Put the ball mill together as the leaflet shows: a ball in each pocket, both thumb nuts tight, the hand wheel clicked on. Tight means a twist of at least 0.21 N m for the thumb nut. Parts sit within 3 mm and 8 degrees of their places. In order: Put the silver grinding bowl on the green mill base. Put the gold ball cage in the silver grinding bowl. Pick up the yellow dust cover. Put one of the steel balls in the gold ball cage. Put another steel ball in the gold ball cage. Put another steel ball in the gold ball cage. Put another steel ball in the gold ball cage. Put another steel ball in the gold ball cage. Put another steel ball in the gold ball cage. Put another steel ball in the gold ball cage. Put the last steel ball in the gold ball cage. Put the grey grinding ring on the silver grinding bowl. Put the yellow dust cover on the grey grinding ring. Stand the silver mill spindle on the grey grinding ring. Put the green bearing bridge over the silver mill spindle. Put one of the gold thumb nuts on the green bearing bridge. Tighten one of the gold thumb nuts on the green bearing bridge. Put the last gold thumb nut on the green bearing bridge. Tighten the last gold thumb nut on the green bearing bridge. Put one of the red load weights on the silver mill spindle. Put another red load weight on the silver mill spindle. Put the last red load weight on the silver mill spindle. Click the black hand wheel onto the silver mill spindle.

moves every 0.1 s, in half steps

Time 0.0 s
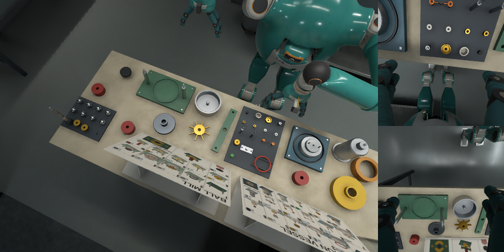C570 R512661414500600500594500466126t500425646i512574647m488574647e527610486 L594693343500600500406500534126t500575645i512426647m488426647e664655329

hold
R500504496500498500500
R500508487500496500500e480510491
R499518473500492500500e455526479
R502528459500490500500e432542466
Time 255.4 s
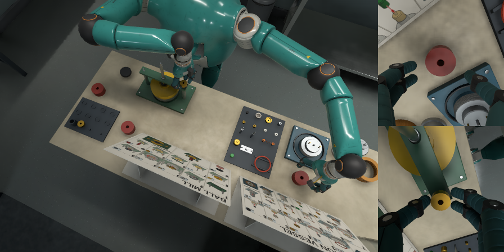C570 R494691370500600501569500573031t500475646i512523647m488523647e421637386 L615712277500600500450500586073t500545645i512455646m488455646e611652352

R500500500500438500500
R500500500500438500500
R500502500501438498500
R500500500501438498500
R500500500500438500500
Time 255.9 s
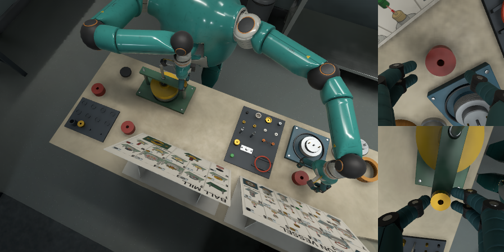C570 R493691370500600501512499599031t500475646i512523647m488523647e421642385 L615712277500600500450500586073t500545645i512455646m488455646e611652352

R501500498500438500500
R501500498500438500500
R500500500500438500500
R500500500500438500500
R498500499501438498500
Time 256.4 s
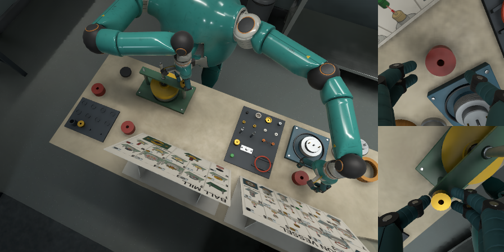C570 R493691370500600501460499592031t500475646i512523647m488523647e422645384 L615712277500600500450500586073t500545645i512455646m488455646e611652352

R498500499501438498500
R500500500500438500500
R502500501500438500500
R500500500500438500500
R500500500500438500500
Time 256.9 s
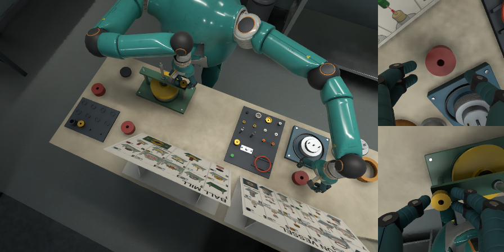C570 R493691369500600501413499550031t500475646i512523647m488523647e422649383 L615712277500600500450500586073t500545645i512455646m488455646e611652352

R500500500501438498500
R499500502501438498500
R499500502500452500500
R500500500500476500500
hold
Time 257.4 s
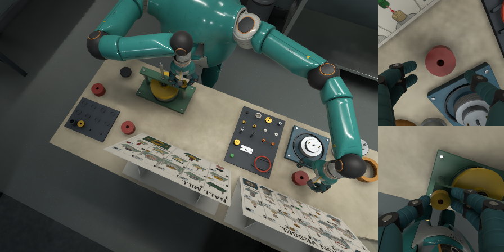C570 R493691369500600502400500507031t500475646i512523647m488523647e422651383 L615712277500600500450500586073t500545645i512455646m488455646e611652352

hold
hold
hold
R502500501
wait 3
Rt500506500i500495500m500495500
hold
Rt500506500i500495500m500495500
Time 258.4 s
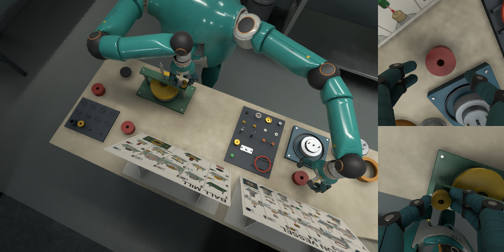C570 R493691369500600502400500507026t500478646i512521647m488521647e423651382 L615712277500600500450500586073t500545645i512455646m488455646e611652352

Rt500501499i500495500m500495500
Rt500500499i500499500m500495500
Rt500505498i500497499m500498499
Rt500509497i500495498m500496498
Rt500510497m500496498
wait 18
R498500499500518500500
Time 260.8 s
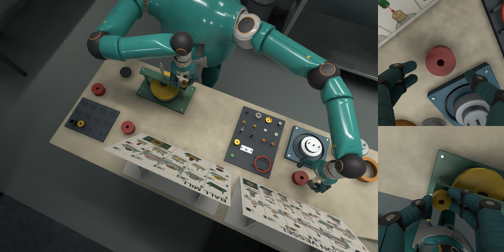C570 R493691369500600502400500508021t500480645i512518647m488517647e423651382 L615712277500600500450500586073t500545645i512455646m488455646e611652352

R498500499500550500500
R500500500499572502500
R501500498499580502500
R501500498499580502500
R498500499500580500500
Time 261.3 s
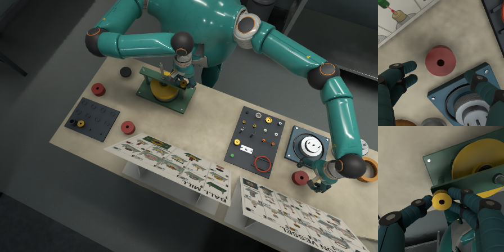C570 R493691369500600501422499563020t500481645i512518647m488518647e422648383 L615712277500600500450500586073t500545645i512455646m488455646e611652352

R498500499500580500500
R498500499499580502500
R500500500499580502500
R500500500500580500500
R500500500500580500500
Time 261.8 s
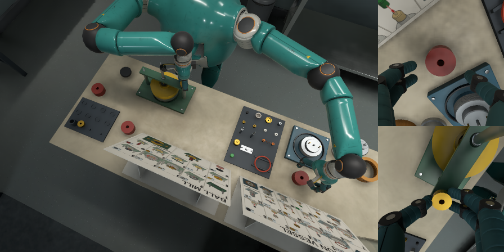C570 R493691370500600501493499600020t500481645i512518647m488518647e422644384 L615712277500600500450500586073t500545645i512455646m488455646e611652352

R500500500500582500500
R500500500499580502500
R500500500499580502500
R500500500500580500500
R500500500500580500500
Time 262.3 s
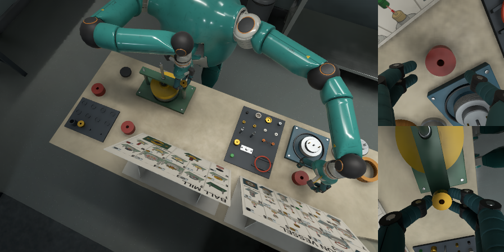C570 R494691370500600501563500578020t500481645i512518647m488518647e422639386 L615712277500600500450500586073t500545645i512455646m488455646e611652352

R500500500500580500500
R500500500499580502500
R500500500499580502500
R500500500500580500500
R500500500500580500500
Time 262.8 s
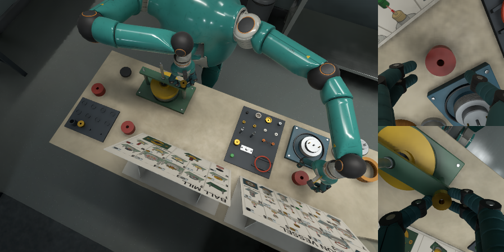C570 R494691370499600501598501522020t500481645i512518647m488518646e422635387 L615712277500600500450500586073t500545645i512455646m488455646e611652352

R500500500500558500500
R500500500500524500500
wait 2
Rt500504499i500497499m500498499
Rt500499500i500499500m500499500
Rt500498500i500502500m500502500
Rt500497500i500503500m500503500
Rt500497500i500504500m500504500
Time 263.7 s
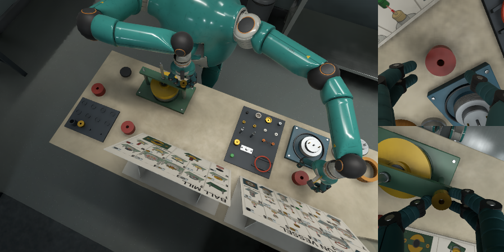C570 R494691370499600501600501497024t500478646i512520647m488519647e422633388 L615712277500600500450500586073t500545645i512455646m488455646e611652352

hold
Ri500502500m500503500
hold
hold
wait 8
R500500500500486500500
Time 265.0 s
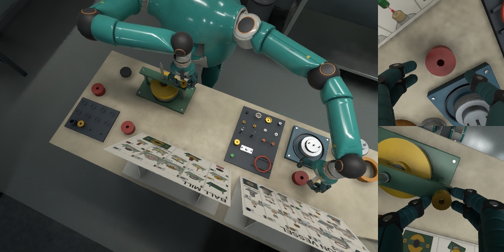C570 R494691370499600501600501498030t500476646i512523647m488523647e422633388 L615712277500600500450500586073t500545645i512455646m488455646e611652352

R500500500500462500500
R500500500500444500500
R502500501501438498500
R502500501501438498500
R500500500500438500500
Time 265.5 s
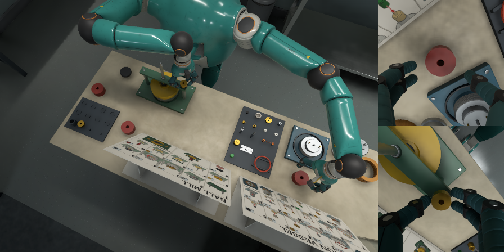C570 R494691370500600501588500548030t500476646i512523647m488523647e421636387 L615712277500600500450500586073t500545645i512455646m488455646e611652352

R500500500500438500500
R502502501500438500500
R502500501500438500500
R500500500500438500500
R498500499501438498500
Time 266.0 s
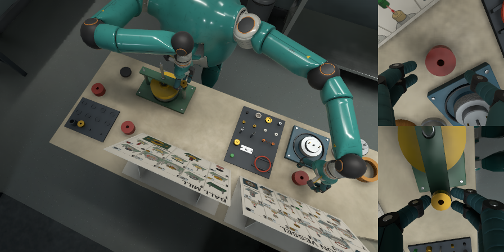C570 R494691370499600501552500586030t500476646i512523647m488523647e422640385 L615712277500600500450500586073t500545645i512455646m488455646e611652352

R500500500501438498500
R500500500500438500500
R500500500500438500500
R500500500500438500500
R500500500500438500500
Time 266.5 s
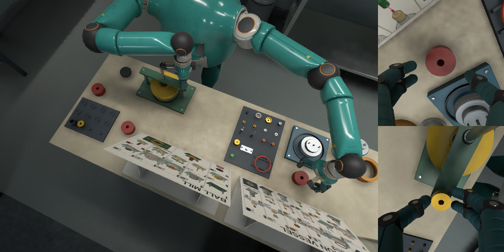C570 R493691370500600501491499600030t500476646i512523647m488523647e422644384 L615712277500600500450500586073t500545645i512455646m488455646e611652352

R500500500500438500500
R500500500501438498500
R500500500501438498500
R500502500500438500500
R500500500500438500500
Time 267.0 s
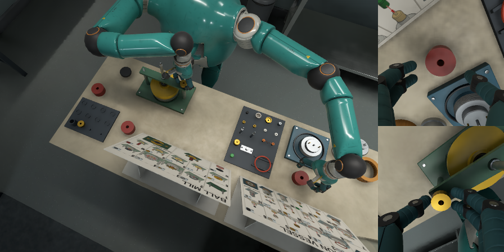C570 R493691370500600501437499578030t500476646i512523647m488523647e422648383 L615712277500600500450500586073t500545645i512455646m488455646e611652352

R500500500500438500500
R500500500500438500500
R502500501501438498500
R500500500501438498500
R500500500500438500500
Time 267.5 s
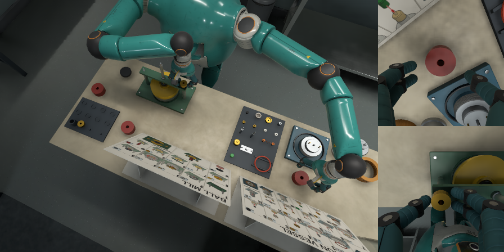C570 R493691369500600501405499531030t500476646i512523647m488523647e423651383 L615712277500600500450500586073t500545645i512455646m488455646e611652352

R500500500500438500500
R500500500500452500500
R500500500500476500500
R500500500
hold
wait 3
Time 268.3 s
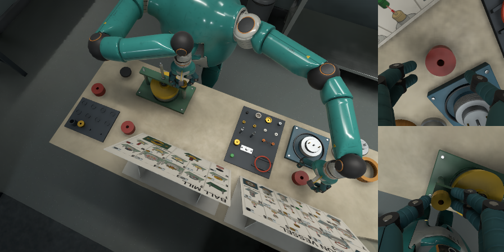C570 R493691369499600501400499503030t500476646i512523647m488523647e423652382 L615712277500600500450500586073t500545645i512455646m488455646e611652352

hold
Rt500506500i500495500m500495500
hold
Rt500506500i500494500m500495500
Rt500500499i500494500m500495500
Rt500499499i500499500m500498500
Rt500506498i500497499m500498499
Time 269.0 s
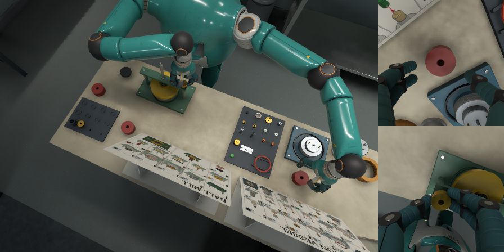C570 R493691369499600501400499503023t500478646i512518647m488518647e423652382 L615712277500600500450500586073t500545645i512455646m488455646e611652352

Rt500510497i500495498m500496498
hold
hold
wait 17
R500500500500518500500
R500500500500550500500
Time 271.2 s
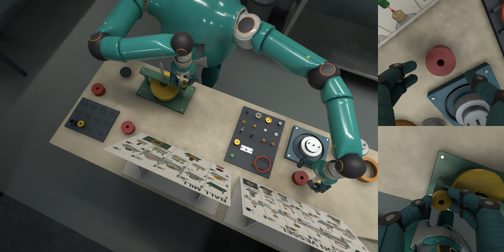C570 R493691369499600501400499505021t500480646i512517647m488518646e423652382 L615712277500600500450500586073t500545645i512455646m488455646e611652352

R498500499500572500500
R498500499500580500500
R500500500499580502500
R500500500499580502500
R500500500500580500500
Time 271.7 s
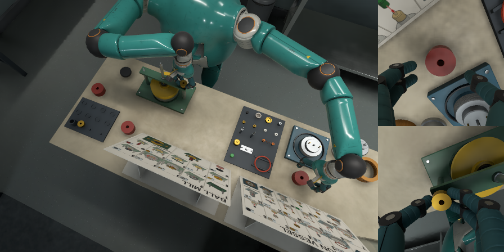C570 R493691369499600501430499571020t500480645i512517647m488518646e423649383 L615712277500600500450500586073t500545645i512455646m488455646e611652352

R500500500500580500500
R500500500499580502500
R500500500499580502500
R500500500500580500500
R500500500500580500500
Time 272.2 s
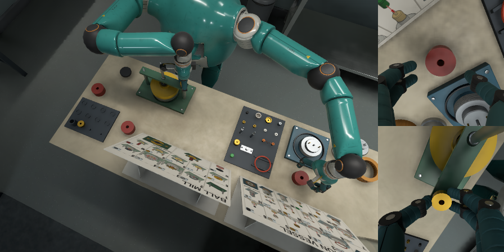C570 R493691370500600501497499600020t500480645i512517647m488518646e422645384 L615712277500600500450500586073t500545645i512455646m488455646e611652352

R500500500500580500500
R500500500499580502500
R500500500499580502500
R500500500500580500500
R500500500500580500500
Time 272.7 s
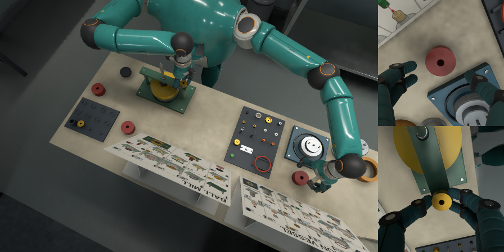C570 R494692370500600501566499575020t500480645i512518647m488518646e421640385 L615712277500600500450500586073t500545645i512455646m488455646e611652352

R500500500499582502500t500507498
R500500500499580502500
R500500500500580500500
R500500500500580500500
R500500500500562500500t500506498i500496498m500497499
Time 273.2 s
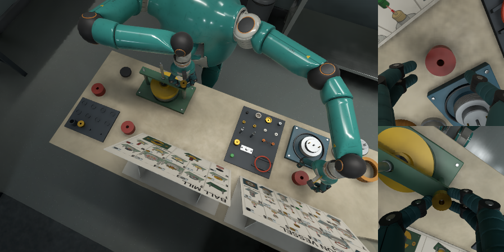C570 R494692370500600501600500510020t500480645i512518647m488518646e421635387 L615712277500600500450500586073t500545645i512455646m488455646e611652352

R500500500500530500500
hold
Ri500496499
hold
Rt500503499i500498499m500498499
Rt500499500i500499500m500499500
Rt500498500i500501500m500502500
Rt500497500i500503500m500503500
Rt500497500i500504500m500504500
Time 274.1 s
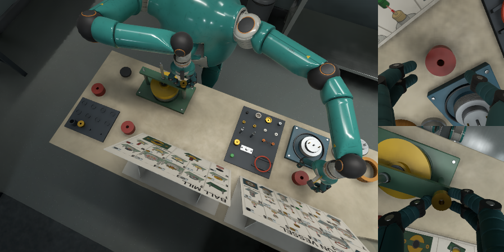C570 R494692370500600501600500497024t500478646i512519647m488520646e421634387 L615712277500600500450500586073t500545645i512455646m488455646e611652352

hold
hold
Ri500502500
hold
hold
Rm500501500
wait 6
R500500500500486500500
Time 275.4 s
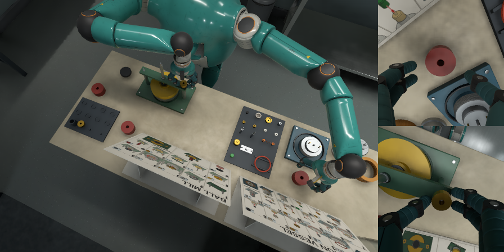C570 R494692370500600501600500497031t500476646i512523647m488523646e421635387 L615712277500600500450500586073t500545645i512455646m488455646e611652352

R500500500500462500500
R500500500500444500500
R500500500500438500500
R502500501501438498500
R502500501501438498500
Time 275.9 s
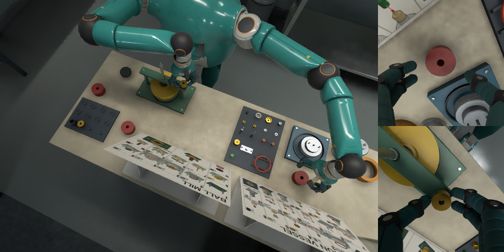C570 R494691370500600501590500543031t500476646i512523647m488523646e421638386 L615712277500600500450500586073t500545645i512455646m488455646e611652352

R500500500500438500500
R500500500500438500500
R500502500500438500500
R501500498500438500500
R500500500500438500500
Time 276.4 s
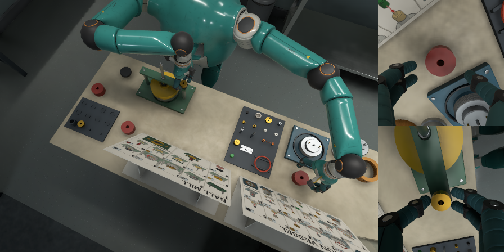C570 R494692370500600501557499582031t500476646i512523647m488523646e422642385 L615712277500600500450500586073t500545645i512455646m488455646e611652352

R500500500500438500500
R500500500501438498500
R500500500501438498500
R500502500500438500500
R500500500500438500500
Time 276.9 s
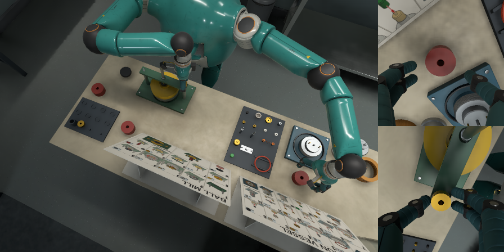C570 R493692370500600501496499600031t500476646i512523647m488523646e422645384 L615712277500600500450500586073t500545645i512455646m488455646e611652352

R500500500500438500500
R500500500500438500500
R500500500501438498500
R500500500501438498500
R500500500500438500500
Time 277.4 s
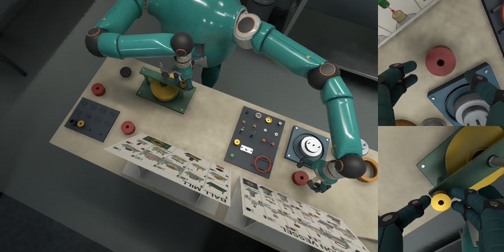C570 R493692370500600501442499581031t500476646i512523647m488523646e422649383 L615712277500600500450500586073t500545645i512455646m488455646e611652352

R500500500500438500500
R500500500500438500500
R498500499500438500500
R500500500501440498500
R500500500501438498500
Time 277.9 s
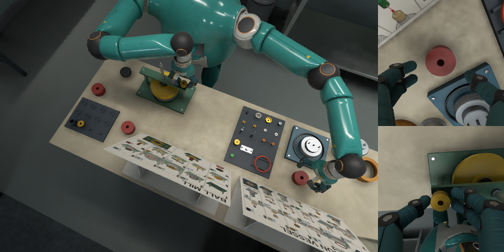C570 R493692369499600501407499537031t500476646i512523647m488523646e423652382 L615712277500600500450500586073t500545645i512455646m488455646e611652352

R500500500500438500500
R502500501500452500500
R502500501500476500500
hold
hold
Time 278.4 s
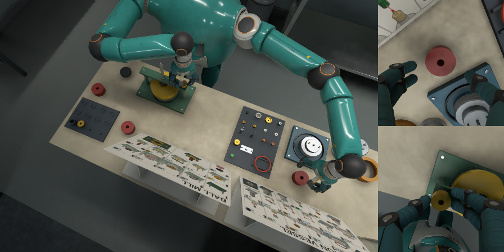C570 R493692369499600501400499503031t500476646i512523647m488523646e423653382 L615712277500600500450500586073t500545645i512455646m488455646e611652352

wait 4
Rt500505500i500495500m500495500
hold
Rt500505500i500495500
Rt500500499i500495500m500495500
Ri500495500
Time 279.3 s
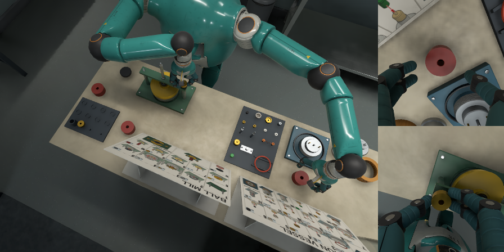C570 R493691369499600501400499504023t500479646i512519647m488519647e423653382 L615712277500600500450500586073t500545645i512455646m488455646e611652352

Ri500499499m500498500
Rt500506499i500498499m500499499
Rt500509498i500496498m500497498
Rt500509498i500495498m500496498
Rm500496499
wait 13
R498500499500518500500
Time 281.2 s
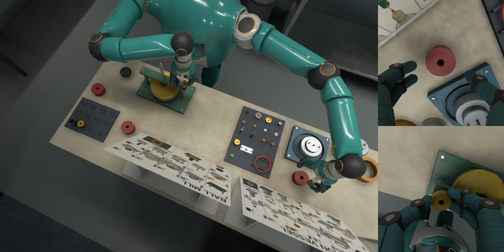C570 R493692369499600501400499504021t500480645i512517646m488518646e423653382 L615712277500600500450500586073t500545645i512455646m488455646e611652352

R500500500500550500500
R500500500500572500500
R500500500499578502500
R500500500499580502500
R500500500500580500500
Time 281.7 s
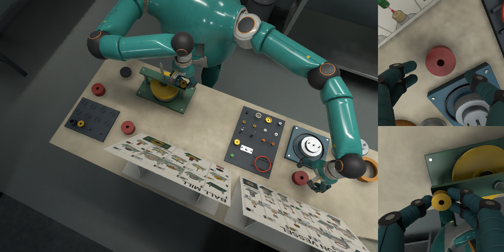C570 R493692369499600501420499560021t500480645i512517646m488518646e423650383 L615712277500600500450500586073t500545645i512455646m488455646e611652352

R498500499500580500500
R498500499499580502500
R500500500499580502500
R500500500499582502500
R500500500500580500500
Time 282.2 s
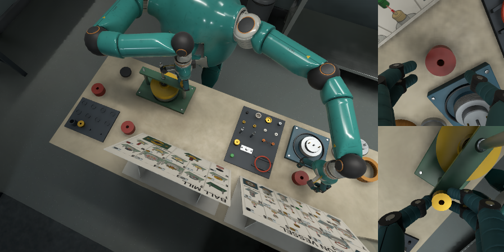C570 R493692370499600501483499598021t500480645i512517646m488518646e422646384 L615712277500600500450500586073t500545645i512455646m488455646e611652352

R500500500500580500500
R498500499500580500500
R500500500499580502500
R500500500499582502500
R500500500500582500500
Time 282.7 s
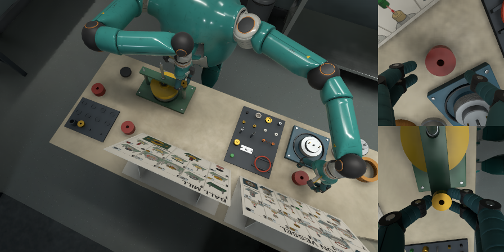C570 R493692370499600501554499584020t500480645i512518646m488518646e422642385 L615712277500600500450500586073t500545645i512455646m488455646e611652352

R500500500500580500500
R500500500500580500500
R500500500500580500500
R500500500499580502500
R500500500499580502500
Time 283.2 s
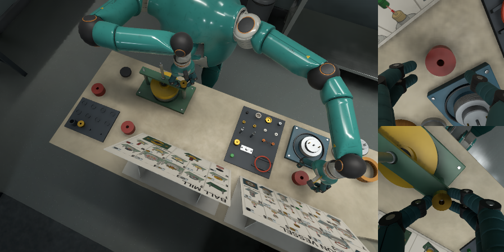C570 R494692370500600501597500525020t500480645i512518646m488518646e421638386 L615712277500600500450500586073t500545645i512455646m488455646e611652352

R500500500500562500500
R500500500500532500500
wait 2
R500500500500500500500t500505499i500496499m500497499
Rt500502500i500499500m500499500
Rt500499500i500501500m500501500
Rt500498500i500502500m500502500
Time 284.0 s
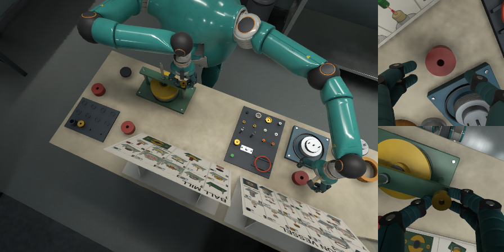C570 R494692370500600501600500496023t500479646i512519647m488519647e421635387 L615712277500600500450500586073t500545645i512455646m488455646e611652352

Rt500497500i500504500m500504500
Rt500497500
hold
Ri500502500m500502500
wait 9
R500500500500486500500
